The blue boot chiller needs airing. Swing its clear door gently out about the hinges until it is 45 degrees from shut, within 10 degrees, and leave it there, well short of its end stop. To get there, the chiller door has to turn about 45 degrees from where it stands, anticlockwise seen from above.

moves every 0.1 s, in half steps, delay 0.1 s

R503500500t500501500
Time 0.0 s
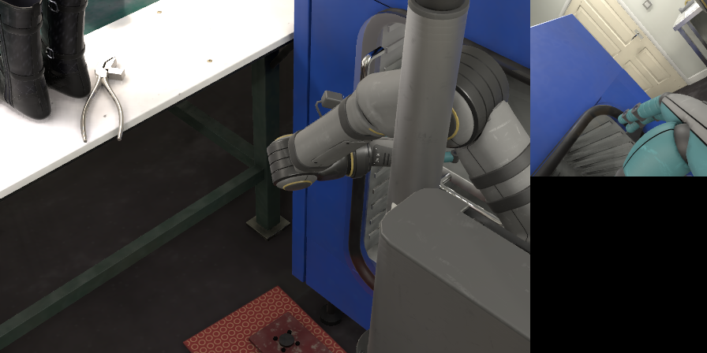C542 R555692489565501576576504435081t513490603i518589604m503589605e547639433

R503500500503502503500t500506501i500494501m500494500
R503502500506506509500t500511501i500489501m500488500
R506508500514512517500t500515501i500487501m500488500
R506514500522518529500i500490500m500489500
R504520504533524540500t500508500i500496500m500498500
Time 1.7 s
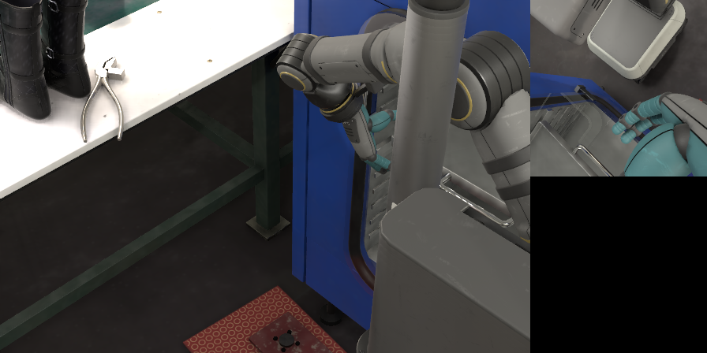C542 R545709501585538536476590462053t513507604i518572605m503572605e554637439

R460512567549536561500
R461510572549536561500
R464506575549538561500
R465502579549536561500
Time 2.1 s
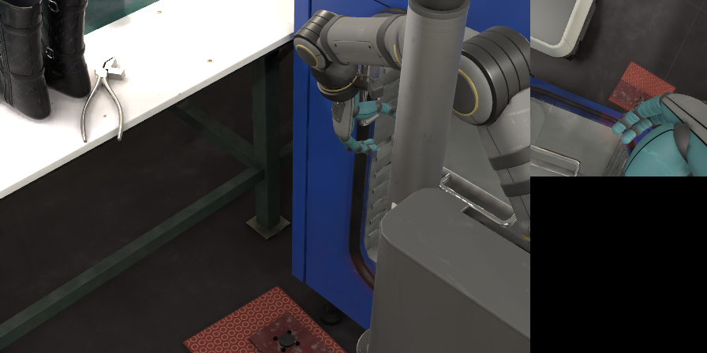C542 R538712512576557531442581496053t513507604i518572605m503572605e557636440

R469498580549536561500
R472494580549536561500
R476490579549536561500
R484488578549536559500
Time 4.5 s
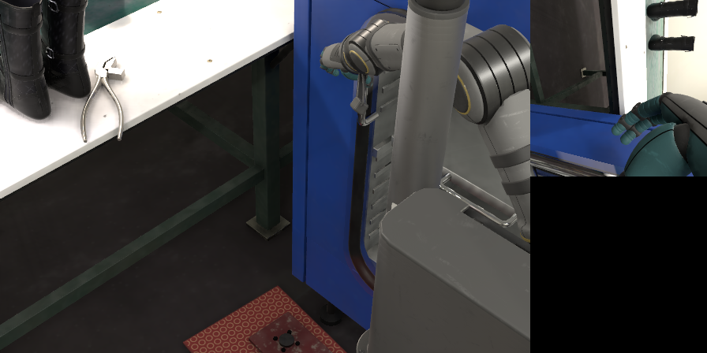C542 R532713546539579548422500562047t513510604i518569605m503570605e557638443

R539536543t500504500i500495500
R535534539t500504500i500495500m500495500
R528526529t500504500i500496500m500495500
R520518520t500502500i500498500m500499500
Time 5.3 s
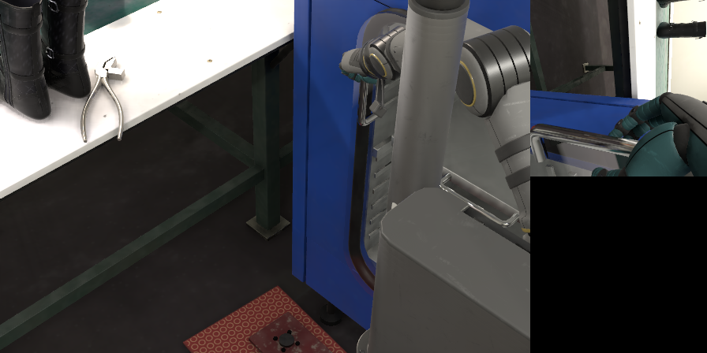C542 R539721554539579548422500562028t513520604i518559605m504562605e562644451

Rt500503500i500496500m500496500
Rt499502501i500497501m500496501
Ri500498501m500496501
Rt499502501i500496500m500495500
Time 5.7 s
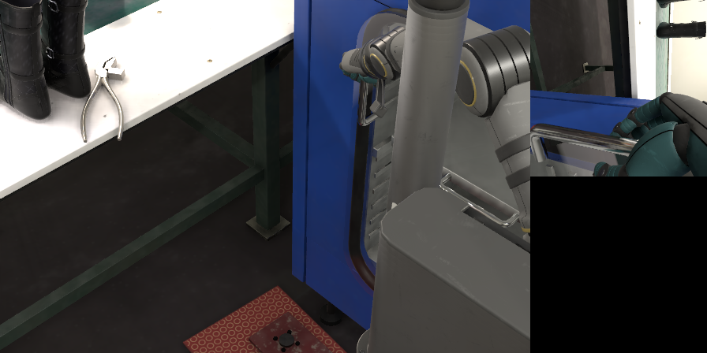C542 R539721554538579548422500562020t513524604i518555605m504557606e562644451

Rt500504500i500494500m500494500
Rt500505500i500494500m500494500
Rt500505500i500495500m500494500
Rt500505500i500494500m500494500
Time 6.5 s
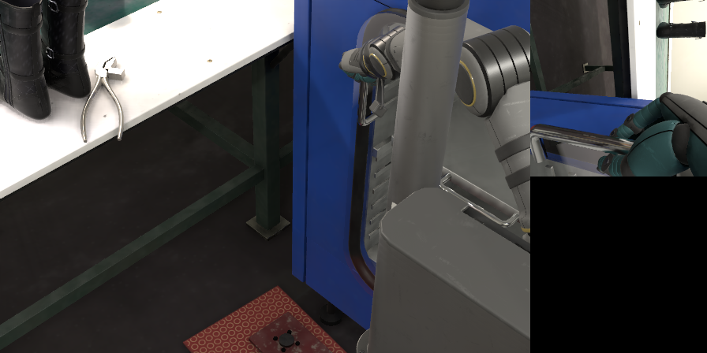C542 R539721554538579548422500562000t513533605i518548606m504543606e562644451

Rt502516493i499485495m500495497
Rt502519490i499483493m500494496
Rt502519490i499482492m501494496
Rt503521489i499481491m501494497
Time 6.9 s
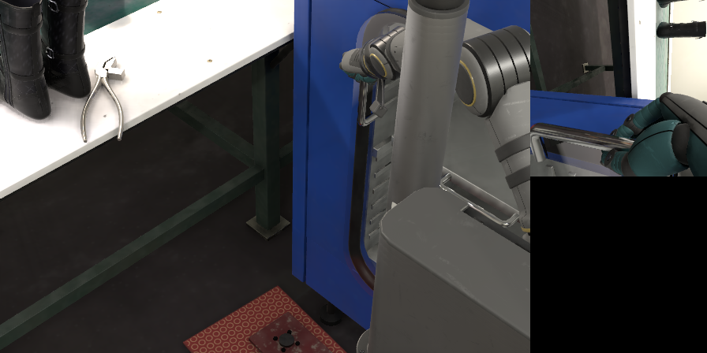C542 R539721555539579548422500562000t513538603i516545605m503540604e562644451

Rm501495497
Rt503520489i500480490
R497498494t502522487i499479489m500494496
R492498489499498501500t502522488
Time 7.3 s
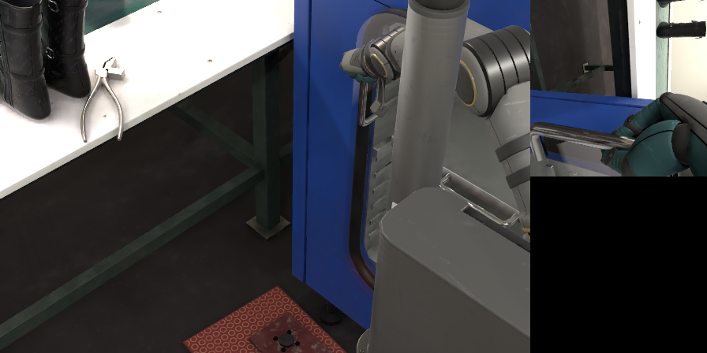C542 R539721555538579548422500562000t514539602i517545605m506539603e562644451

R483498477499494501500
R472498463499490501500m498495497
R457498444499486501500
R446498430497482500500
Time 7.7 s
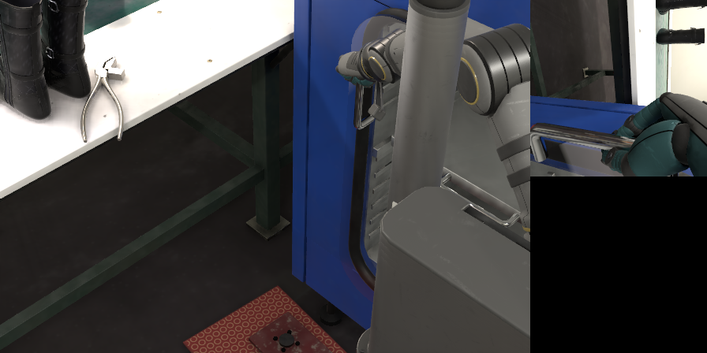C542 R535721550536579550419500559000t513539602i517545605m503537602e562641449

R443496419497480500500i499478489
R442496412496476501500
R440496405496476501500
R443496399496474501500i498477488
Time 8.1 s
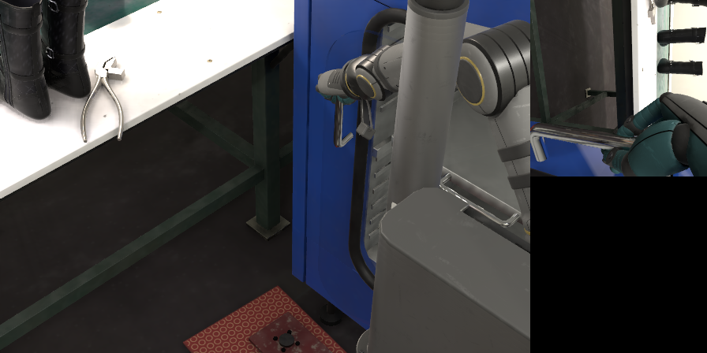C542 R525721536529580552412500548000t513540602i517545606m503536601e561636442

R446498393496474501500t502520489
R449498391496474501500
R455498388496474501500
R459498386496474501500
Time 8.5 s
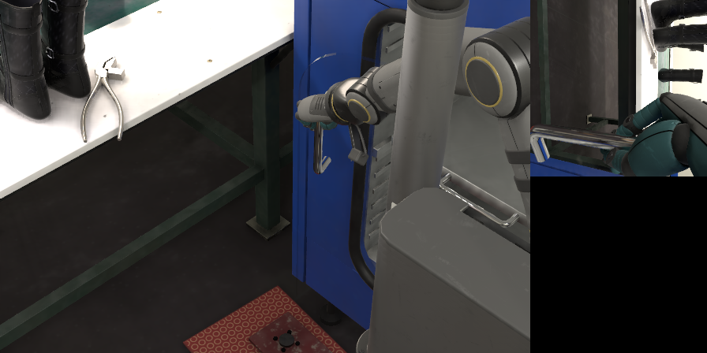C542 R517721521521581555407500536000t513540602i518544605m503536601e562632436

R465498386494474500500
R470498387494474500500
R474498388494476500500
R479498389494476500500m501497499
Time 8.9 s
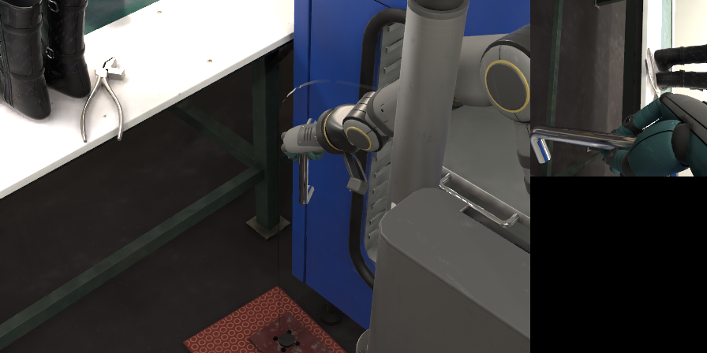C542 R509721500511582555402500520000t513540602i518545605m503536601e565626427

R484498395494478500500t502519490
R490498401494478500500
R493498409496480501500
R497498419497482500500m500497498
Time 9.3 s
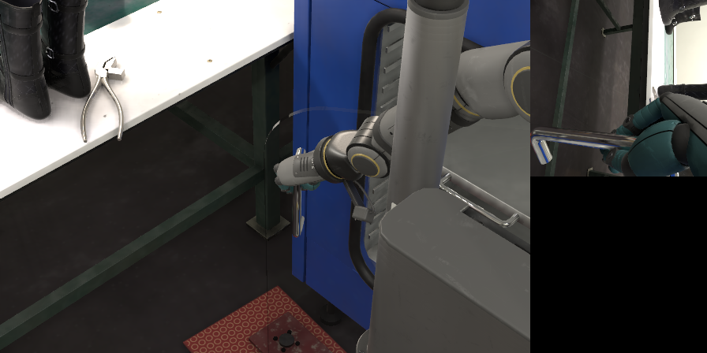C542 R506721484504584554400500508000t513540602i518544605m504536602e569623420

R499498431497486500500
R501498441497488500500
R501498455497492500500i497477487
R503498469497494500500
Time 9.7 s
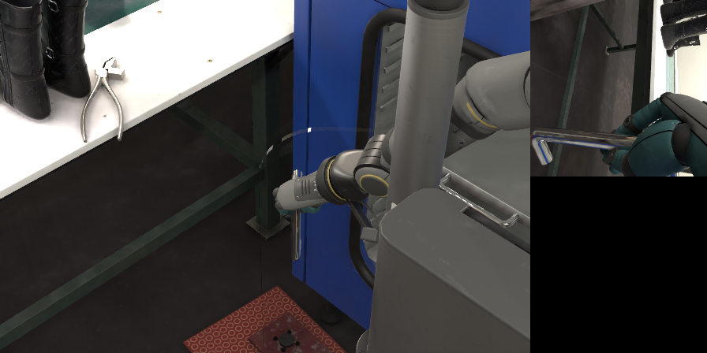C542 R506721474500584554400500501000t513540602i518544605m503535602e572622417

R502498482
hold
Ri497477487
hold
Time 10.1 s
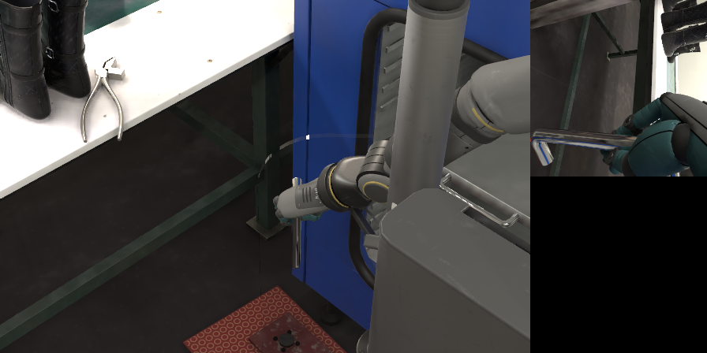C542 R506721471499585553400499499000t513540602i518544605m503535602e573621415

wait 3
R503496500i497477487
hold
Rt503519491
Ri497476487
R503496497
Rt503519490
hold
Rt501510495i498487494m501499499
Rt500499500i500499500m500499500
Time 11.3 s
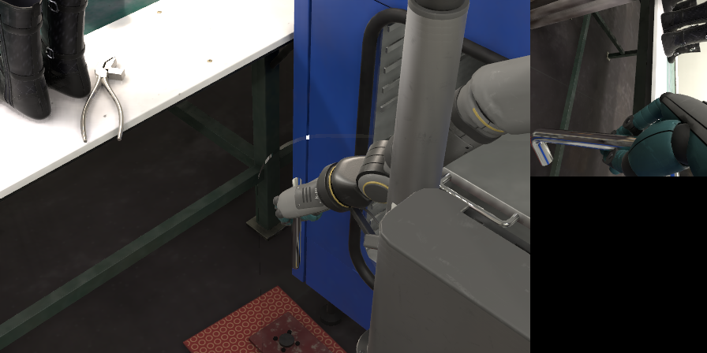C542 R506721471499585553400499499000t513539602i517544606m504535602e573621415

Ri501501500m500501500
Rt500499500i502501500m499502500
Rt499498500i501501499m499503500
Rt499497500i500501499m499504500
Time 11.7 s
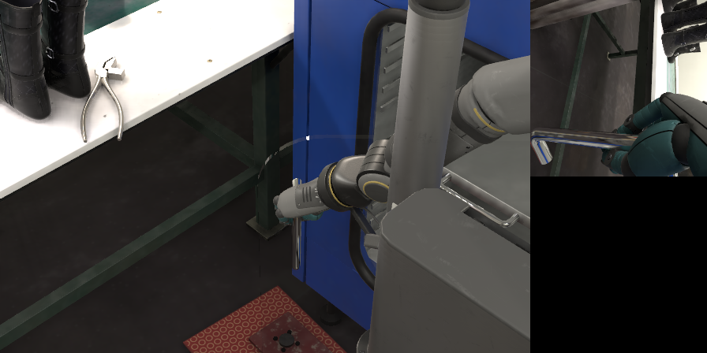C542 R506721471499585553400500499000t513538602i518547606m503536601e573621415

Rt499487501i500507499m499510501
Rt499483502i500509500m499516503
Rt500487502m500514503
Rt500494501m501511503
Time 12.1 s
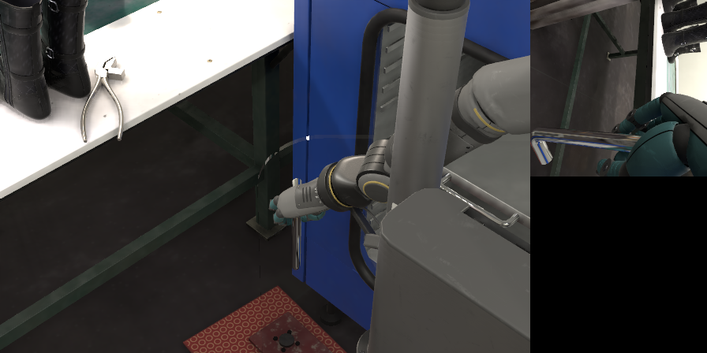C542 R506721471499585553400500499016t513524604i518555605m502551604e573621415

hold
hold
hold
hold
Re507500510
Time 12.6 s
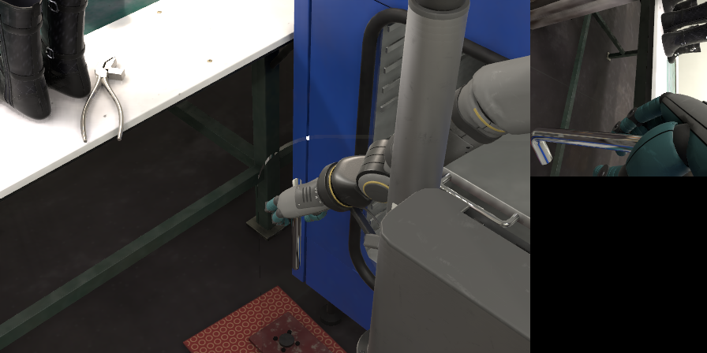C542 R506721471499585553400500499022t513522604i518556606m503556605e573621415

hold
R503498503500500500500e511500514
Re511502514
hold
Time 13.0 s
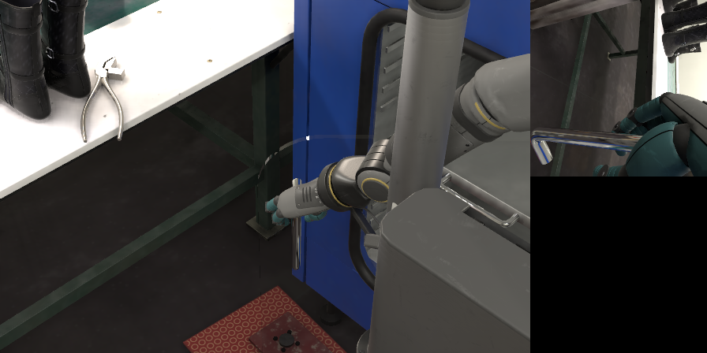C542 R506721471499585553400500499022t513522604i518556606m503556605e574621416

Re513502513
Re514502517
hold
Re517502520
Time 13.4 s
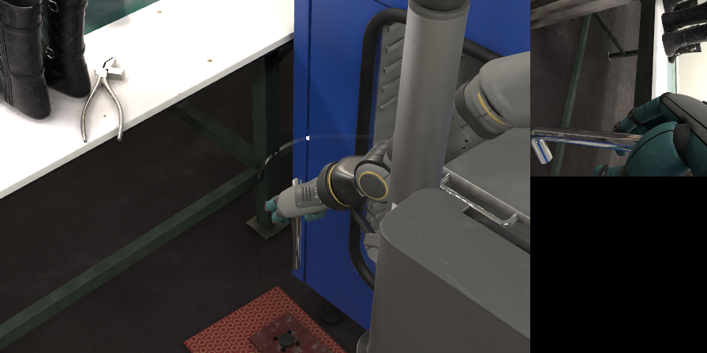C542 R506721471499585553400500499022t513522604i518556606m503556605e577622419

Re518504521
Re522504526
Re522506526
Re524506527
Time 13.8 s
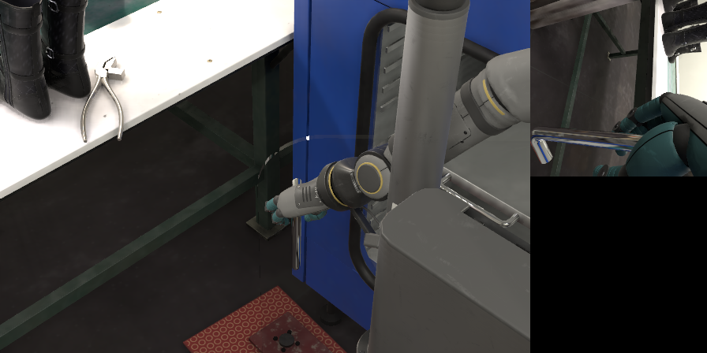C542 R506721471499585553400500499022t513522604i518556606m503556605e579622422

Re525508529
Re526510533
Re529512536
Re532516539
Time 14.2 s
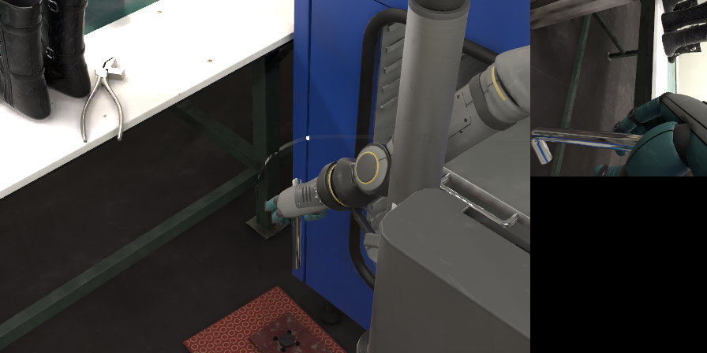C542 R506721471499585553400500499022t513522604i518556606m503556605e584624428

Re536520546
Re542526551
R503498497t500498500i500502500m500502500e545532557
R503496486t500492500i500508500m500508500e535524539
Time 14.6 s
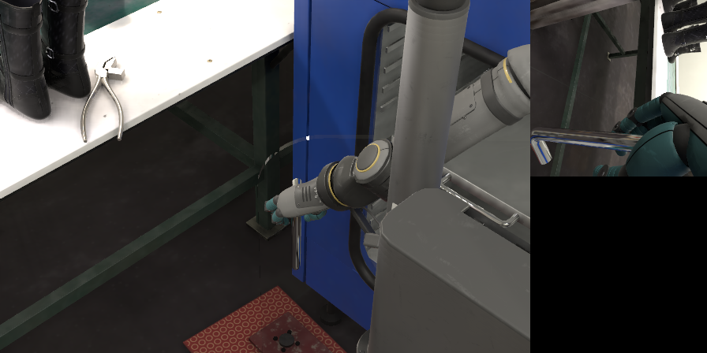C542 R506721471499585553400500499022t513522604i518557606m503557605e590628436

R502494470t500487500i500513500m500513500
R501488446503500500500t500486500i500513500m500513500
R494482425506500500500
R477476416508500500500e476480464
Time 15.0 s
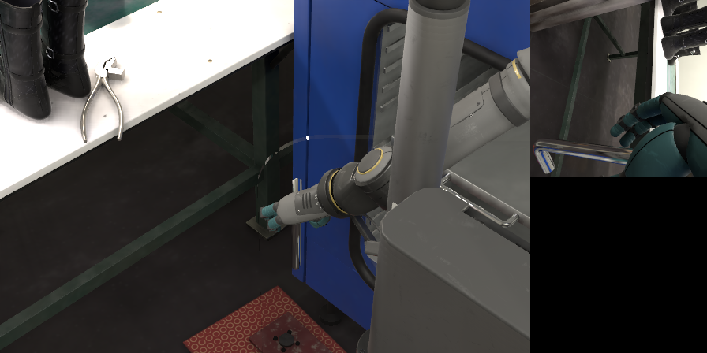C542 R506719465499584553400500499048t512509604i518570606m503570605e593629437

R459474420508500500500e458480468
R436472440e444490488
R423474461506500500500e438500508
R430480479e441504508
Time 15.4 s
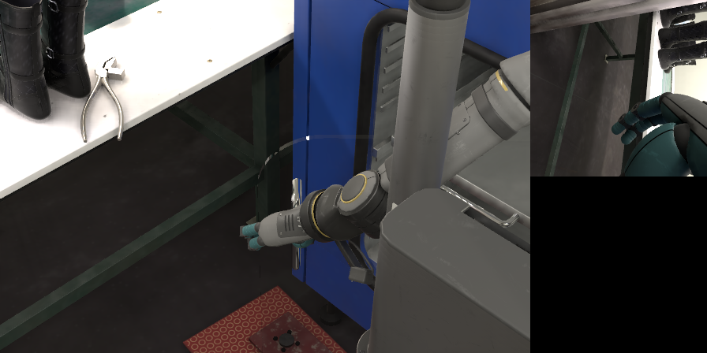C542 R496715453500582558400500499053t512506604i518572606m503572605e584626432

R445486489e452504505
R468492495501498501500e472502500
Re487502501
hold
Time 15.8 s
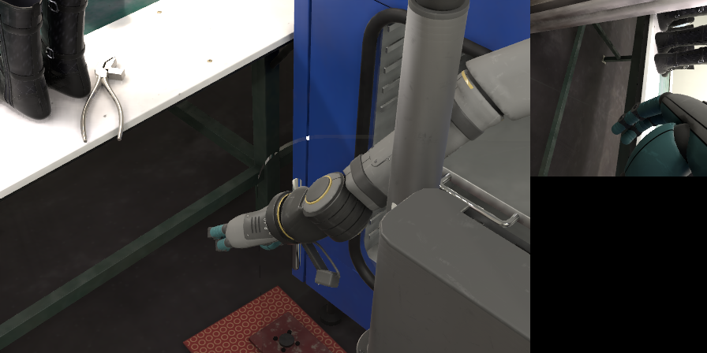C542 R489713452499581559400500499053t512506604i518572606m503572605e578626433

hold
hold
hold
hold
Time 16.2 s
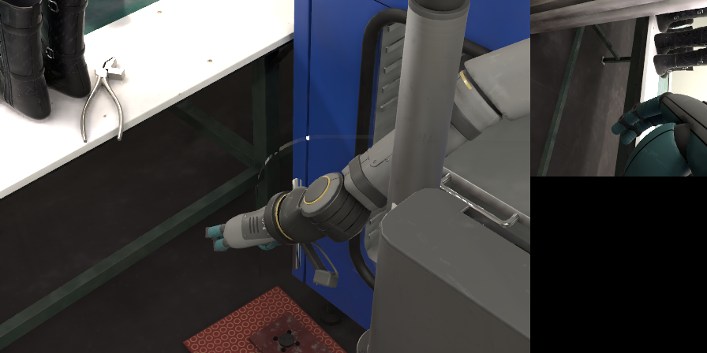C542 R488713452499581559400500498053t512506604i518572606m503572605e578626433

hold
hold
hold
hold
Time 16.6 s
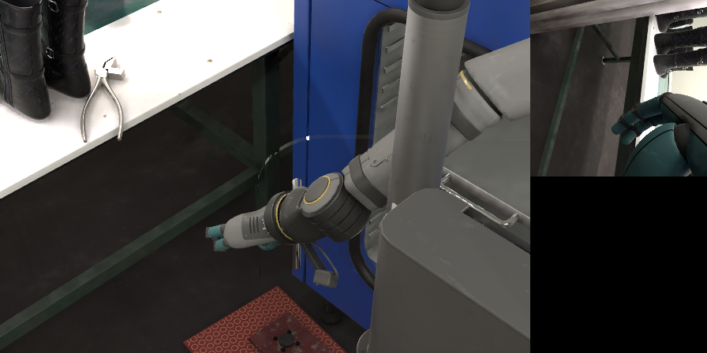C542 R489713452499581559400500498053t512506604i518572606m503572605e578626433

done
